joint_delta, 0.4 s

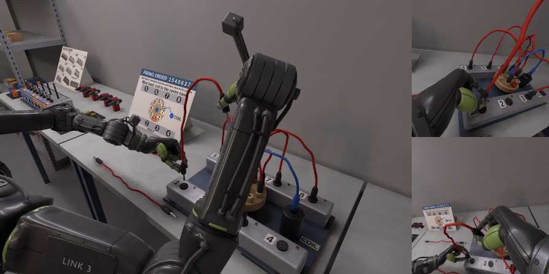R joints 59 62 -4 90 96 -89 47, 484 -359 395, 10 80 -59, 99 -13 -2, 4, tips 13 33 124, 16 58 126, 6 46 62, -10 43 56, -22 43 50. L joints 70 11 -83 100 27 -53 118, 484 -192 139, 0 -78 -63, -100 0 -1, 3, tips 15 -33 124, 16 -58 126, 6 -45 62, -10 -43 56, -22 -42 51. Torso joints 432. Base. Camera 69 -655 602, 65 57 -50, 65 -76 -2

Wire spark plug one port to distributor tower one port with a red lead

R474515522507515500494496t504522492i504477491m500500500r500500500l500500500 L495489501507489484508497t502479493i504521491m500500500r500500500l500500500 B500500500
